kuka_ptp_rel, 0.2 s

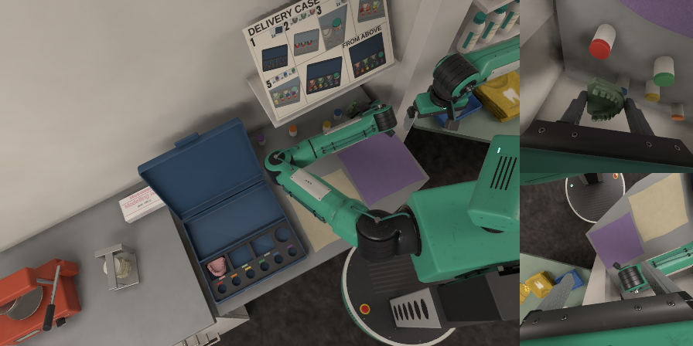R joints 109 7 -63 108 -61 110 -69, 344 46 420, 0 0 -100, 0 100 0, 110. L joints 65 35 -77 119 28 -100 102, 599 150 100, 64 20 -74, -44 89 -14, 61. Torso joints 655. Base. Camera -110 453 1365, 39 7 -92, -15 -98 -14

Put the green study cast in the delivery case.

R: PTP_REL {A1 -0.12, A2 0.04, A3 -0.07, A4 0.12, A5 -0.10, A6 -0.07, A7 0.00}
L: PTP_REL {A1 -1.07, A2 4.20, A3 2.40, A4 5.37, A5 4.32, A6 -1.89, A7 1.80}
L: GRIP(54.3)
SET_torso({t1 1.2})
